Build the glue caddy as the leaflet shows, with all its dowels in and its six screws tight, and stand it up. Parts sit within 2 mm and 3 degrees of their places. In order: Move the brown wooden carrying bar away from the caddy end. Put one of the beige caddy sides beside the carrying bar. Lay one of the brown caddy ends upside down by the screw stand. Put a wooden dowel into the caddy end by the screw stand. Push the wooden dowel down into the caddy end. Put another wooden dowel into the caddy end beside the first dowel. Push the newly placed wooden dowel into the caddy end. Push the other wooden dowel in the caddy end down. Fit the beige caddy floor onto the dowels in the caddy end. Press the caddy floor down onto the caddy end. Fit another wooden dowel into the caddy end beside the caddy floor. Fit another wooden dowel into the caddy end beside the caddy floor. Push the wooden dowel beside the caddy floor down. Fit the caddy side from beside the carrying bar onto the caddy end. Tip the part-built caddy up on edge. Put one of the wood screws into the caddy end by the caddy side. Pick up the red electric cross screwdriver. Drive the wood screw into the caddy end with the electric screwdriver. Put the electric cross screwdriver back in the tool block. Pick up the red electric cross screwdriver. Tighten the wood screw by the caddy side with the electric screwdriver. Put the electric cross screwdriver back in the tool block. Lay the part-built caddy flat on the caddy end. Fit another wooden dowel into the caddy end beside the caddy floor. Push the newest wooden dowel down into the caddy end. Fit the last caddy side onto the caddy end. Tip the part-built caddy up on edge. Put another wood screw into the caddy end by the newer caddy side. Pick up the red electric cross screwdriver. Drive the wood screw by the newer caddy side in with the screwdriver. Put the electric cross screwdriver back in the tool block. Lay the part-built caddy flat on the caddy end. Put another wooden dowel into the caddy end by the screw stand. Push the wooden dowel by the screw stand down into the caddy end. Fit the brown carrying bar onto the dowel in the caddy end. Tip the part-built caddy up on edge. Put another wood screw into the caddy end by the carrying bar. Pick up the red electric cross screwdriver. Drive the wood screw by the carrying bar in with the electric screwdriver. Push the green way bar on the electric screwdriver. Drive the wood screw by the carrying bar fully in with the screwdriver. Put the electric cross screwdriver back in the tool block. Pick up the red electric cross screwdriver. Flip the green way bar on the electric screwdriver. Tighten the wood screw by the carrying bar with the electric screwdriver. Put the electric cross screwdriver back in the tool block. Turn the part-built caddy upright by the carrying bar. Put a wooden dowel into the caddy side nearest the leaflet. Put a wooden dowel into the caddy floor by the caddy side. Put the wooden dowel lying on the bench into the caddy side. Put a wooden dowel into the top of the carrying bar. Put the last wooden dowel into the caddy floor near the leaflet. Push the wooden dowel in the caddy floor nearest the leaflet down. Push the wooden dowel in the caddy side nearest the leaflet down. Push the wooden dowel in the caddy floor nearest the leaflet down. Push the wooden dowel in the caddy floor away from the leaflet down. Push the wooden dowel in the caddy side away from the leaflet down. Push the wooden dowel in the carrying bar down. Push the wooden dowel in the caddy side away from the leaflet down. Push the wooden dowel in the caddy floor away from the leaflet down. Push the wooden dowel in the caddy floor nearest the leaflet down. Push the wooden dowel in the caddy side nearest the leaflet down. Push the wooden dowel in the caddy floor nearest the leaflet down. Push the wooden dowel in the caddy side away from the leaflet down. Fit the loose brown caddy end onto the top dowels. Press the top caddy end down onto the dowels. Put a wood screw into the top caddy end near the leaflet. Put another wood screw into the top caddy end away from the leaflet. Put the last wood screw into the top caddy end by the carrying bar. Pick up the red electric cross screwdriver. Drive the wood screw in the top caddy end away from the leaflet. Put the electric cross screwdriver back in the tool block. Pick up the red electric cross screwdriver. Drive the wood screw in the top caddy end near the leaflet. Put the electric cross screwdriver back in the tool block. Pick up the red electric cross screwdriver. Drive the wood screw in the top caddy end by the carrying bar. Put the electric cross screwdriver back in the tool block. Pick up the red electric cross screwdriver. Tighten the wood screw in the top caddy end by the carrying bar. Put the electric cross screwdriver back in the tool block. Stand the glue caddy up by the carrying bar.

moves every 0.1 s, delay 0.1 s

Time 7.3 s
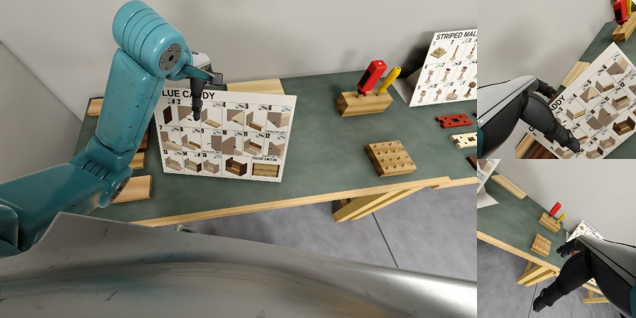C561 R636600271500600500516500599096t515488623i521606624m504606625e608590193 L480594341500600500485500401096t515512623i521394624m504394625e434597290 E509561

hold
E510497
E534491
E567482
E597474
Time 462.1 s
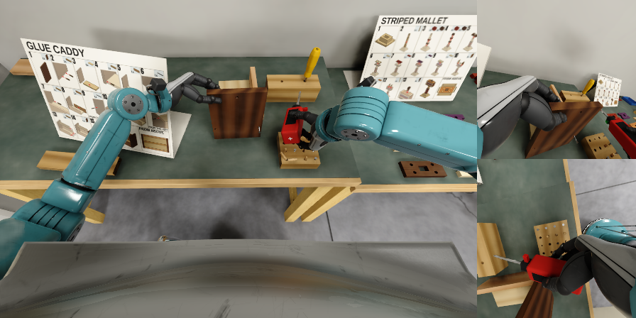C562 R537610334452546575535588468035t518520624i522570626m502570625e612568276 L485604354590544498499496400011t515467624i520441625m504440625e412597266 E500562

Rm503484494
Rt500547478
R500499500500500500500t497547479m503487495
Rt495547479
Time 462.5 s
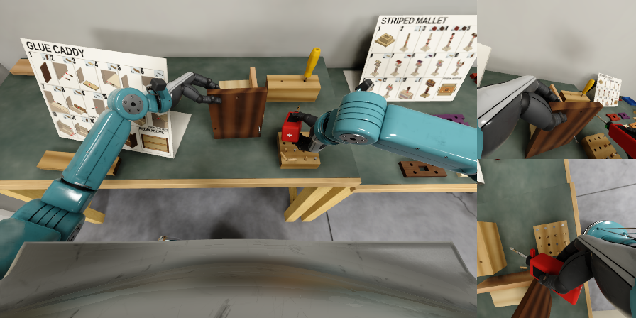C562 R537611334452546575536588468032t525521624i515571625m502567624e612569276 L485604354590544498499496400011t515467624i520441625m504440625e412597266 E500562

Rt493543482i505470489m502488495
Rt492539485i505472491m502489496
Rt493537486i502473491
Rt498535487i498474491m501486495
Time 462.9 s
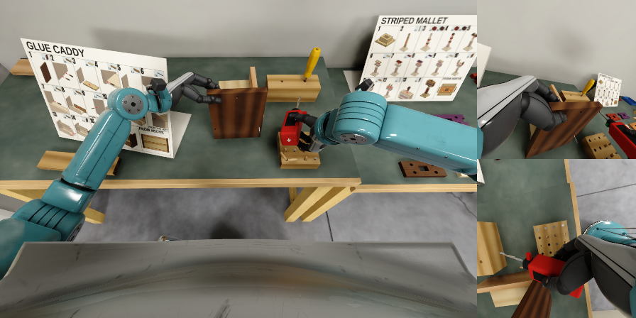C562 R537611334452546575536588468035t516521624i522571626m504571625e612569276 L485604354590544498499496400011t515467624i520441625m504440625e412597266 E500562

Rt502534489i498475492
Rt504532489i499476492
Rt504532490m501485495
Ri500477493m501486495
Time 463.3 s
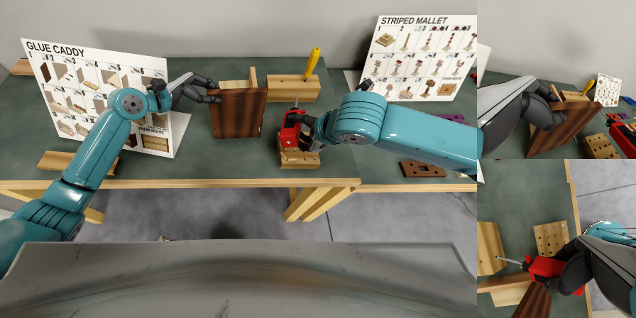C562 R537611334452546575536588468035t513521624i520571626m504572625e612569276 L485604354590544498499496400011t515467624i520441625m504440625e412597266 E500562

Rt504532490
hold
hold
R499503497501498498500
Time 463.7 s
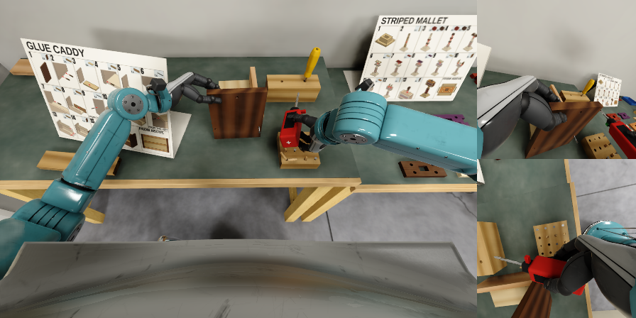C562 R537611334452546575536588468035t513520624i522570626m505572625e612569276 L485604354590544498500496400011t515467624i520441625m504440625e412597266 E500562

R498505494502496496500t505531490i498479493
R497506491502494494500
R497506490503493493500
R495509486504492492500
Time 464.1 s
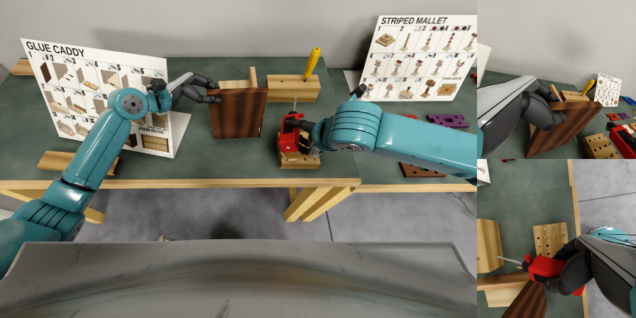C562 R536613330450548572545586475035t514520624i521571626m505571625e611570276 L485604354590544498499496400011t515467624i520441625m504440625e412597266 E500562

R493512483504490490500
R492513483505489489500
R493514484505489489500
R494514483505488489500
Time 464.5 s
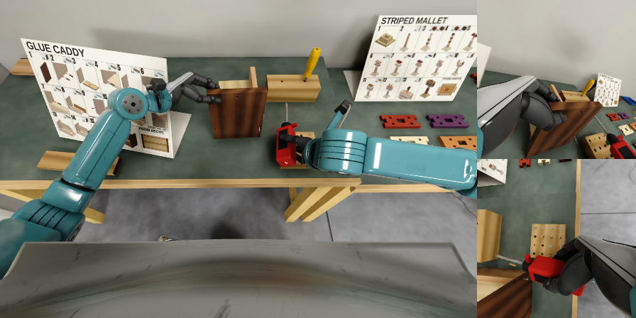C562 R533618324447550568559580487035t514520624i521571626m505571625e610572276 L485604354590544498499496400011t515467624i520441625m504440625e412597266 E500562

R494515482505488489500t505531490
R493516480504490489500
R490517477503491491500
R488520473502494494500
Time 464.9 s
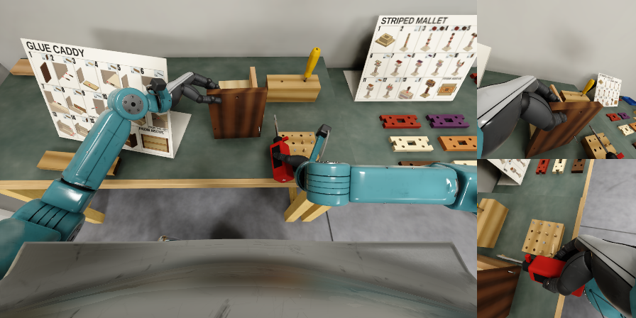C562 R530625316445555563572569503035t515520624i521571626m504571625e606576276 L485604354590544498500496400011t515467624i520441625m504440625e412597266 E500562

R487522472501498498500
R486520477
R486516486
R487510495
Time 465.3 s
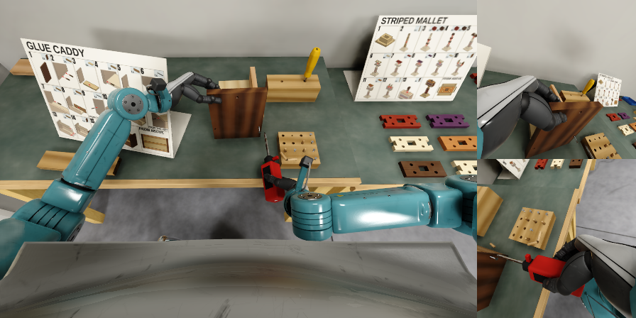C562 R524634305445556562574567506035t515520624i521571626m504571625e601584274 L485604354590544498500496400011t515467624i520441625m504440625e412597266 E500562

R490505501
R495502502
hold
R500499500
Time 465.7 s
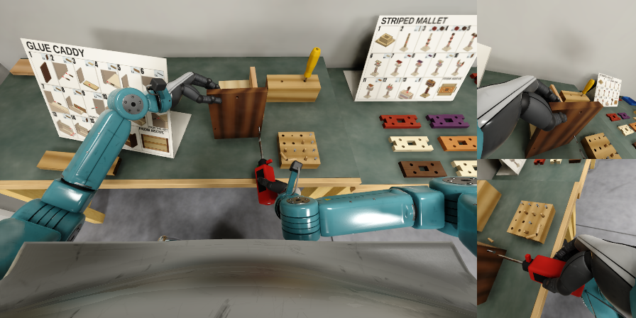C562 R520637305445556562574567506035t515520624i521571626m504571625e596587274 L485604354590544498500496400011t515467624i520441625m504440625e412597266 E500562

hold
hold
R500499501 L500503501
R500499502
R500500503500501500500
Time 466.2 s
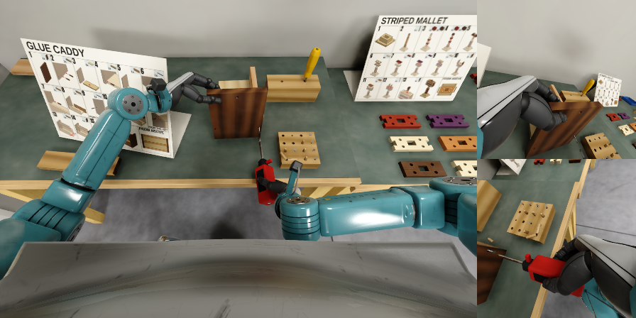C562 R520637305445556562574567506035t515520624i521571626m504571625e596587274 L485604354590544498500496400011t515467624i520441625m504440625e412597266 E500562

R500500504 L500504501t507456474i498528486
R500499504500501500500
R500499504500501500500
R500499504 L501504501i496526488
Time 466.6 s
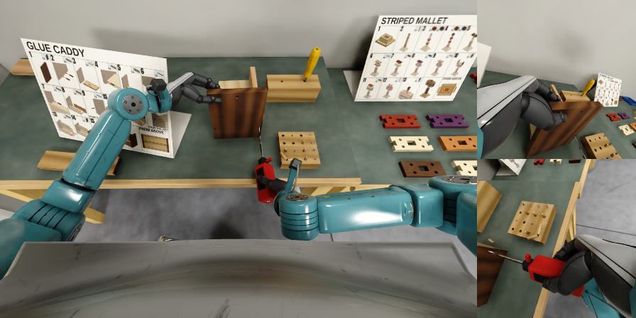C562 R520637307446556562574567505035t515520624i521571626m504571625e596587275 L485604354590544498500496400011t516467624i523441625m504440625e412597266 E500562

R500499503500501500500
R500499502 L501504501
hold
R501500501
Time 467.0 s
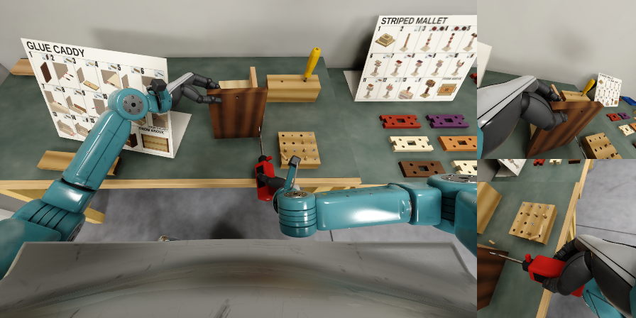C562 R520636308446556563574567504035t515520624i521571626m504571625e595587275 L485604354590544498500496400011t517467624i524441626m504440625e413597266 E500562

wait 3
R500501501
hold
R500501500
hold
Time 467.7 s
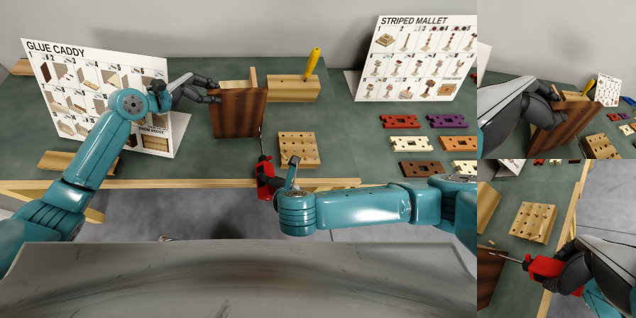C562 R520637308446556563574567504035t515520624i521571626m504571625e595587275 L485604354590544498500496400011t517467624i524441626m504440625e413597266 E500562

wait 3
R500500501
hold
hold
R500499502
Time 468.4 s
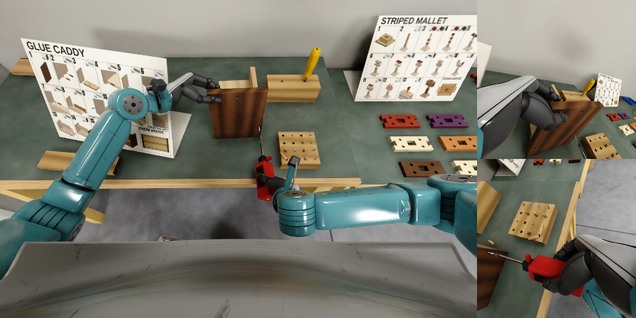C562 R520637308446556563574567504035t515520624i521571626m504571625e595587275 L485604354590544498500496400011t517467624i524441626m504440625e413597266 E500562

hold
R500499503
R501500503
R500500503
